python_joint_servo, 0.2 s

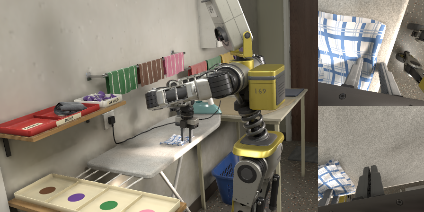R joints 76 35 -87 80 88 -91 -136, 473 -191 940, -20 0 -98, 0 -100 -1, 2. L joints 78 6 -104 96 70 -77 5, 367 -42 894, 10 0 -99, -99 -1 -10, 32. Torso joints 486. Base. Camera -519 1483 1513, 55 -80 -24, -84 -54 -10
right.servo_j([1.331, 0.618, -1.513, 1.393, 1.536, -1.596, -2.371])
right.gripper.move(0.002)
left.servo_j([1.362, 0.113, -1.814, 1.679, 1.224, -1.343, 0.079])
left.gripper.move(0.032)
torso.move(0.486)
base.move(0.000, 0.000, 0.000)

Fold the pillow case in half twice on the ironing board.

right.servo_j([1.331, 0.618, -1.513, 1.390, 1.537, -1.596, -2.373])
right.gripper.move(0.006)
left.servo_j([1.356, 0.111, -1.818, 1.671, 1.220, -1.338, 0.076])
